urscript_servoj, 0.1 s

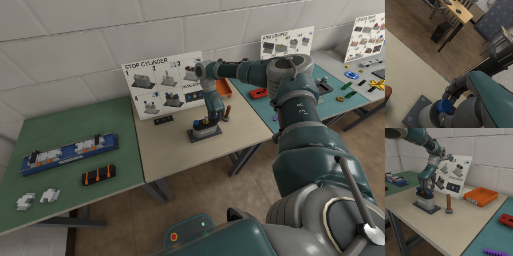R joints 86 39 -112 65 110 -103 -162, 512 -289 120, -1 0 -100, -99 -10 1, 21, tips 15 29 124, 24 66 125, 6 64 125, -10 40 66, -21 39 60. Torso joints 811. Base. Head -20 55. Camera 122 -28 671, 54 -20 -82, -34 -94 0
servoj([1.5087, 0.6866, -1.9462, 1.1303, 1.9117, -1.7947, -2.8356])
rq_move(200)
set_thumb([0.015, 0.029, 0.124])
set_index([0.024, 0.066, 0.125])
set_middle([0.006, 0.064, 0.125])
set_ring([-0.010, 0.040, 0.066])
set_little([-0.021, 0.039, 0.060])
set_torso([0.811])
set_base([0.000, 0.000, 0.0000])
set_head([-0.3503, 0.9583])

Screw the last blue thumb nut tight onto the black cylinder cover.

servoj([1.4739, 0.7535, -1.8854, 1.0609, 2.1031, -1.7205, -2.4850])
rq_move(245)
set_thumb([0.017, 0.046, 0.119])
set_index([0.023, 0.057, 0.123])
set_middle([0.006, 0.055, 0.122])
set_ring([-0.010, 0.040, 0.063])
set_little([-0.021, 0.039, 0.057])
set_torso([0.809])
set_base([0.000, 0.000, -0.0001])
